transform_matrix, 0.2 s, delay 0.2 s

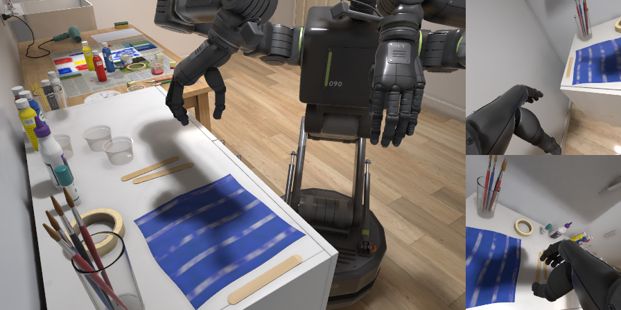R 525 -303 182, -4 1 -100, 40 -91 -2, 47, tips 15 16 124, 21 77 125, 4 78 125, -12 78 122, -28 81 109. L 481 17 177, 0 0 -100, -100 0 0, 96, tips 15 12 123, 21 -106 124, 4 -106 125, -13 -107 122, -28 -104 102. Camera 1052 -94 482, -79 -22 -58, -25 97 -4
right matrix: 0.914 0.403 -0.036 0.525 0.404 -0.915 0.010 -0.303 -0.029 -0.023 -0.999 0.182; gripper: 0.047; thumb: 0.015 0.016 0.124; index: 0.021 0.077 0.125; middle: 0.004 0.078 0.125; ring: -0.012 0.078 0.122; little: -0.028 0.081 0.109
left matrix: 0.003 -1.000 -0.003 0.481 -1.000 -0.003 0.001 0.017 -0.001 0.003 -1.000 0.177; gripper: 0.096; thumb: 0.015 0.012 0.123; index: 0.021 -0.106 0.124; middle: 0.004 -0.106 0.125; ring: -0.013 -0.107 0.122; little: -0.028 -0.104 0.102

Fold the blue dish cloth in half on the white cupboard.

right matrix: 0.992 -0.115 -0.045 0.576 -0.114 -0.993 0.019 -0.243 -0.047 -0.013 -0.999 0.137; gripper: 0.046; index: 0.021 0.078 0.125; middle: 0.004 0.077 0.125; little: -0.027 0.080 0.109
left matrix: 0.002 -1.000 -0.002 0.481 -1.000 -0.002 0.001 0.016 -0.001 0.002 -1.000 0.177
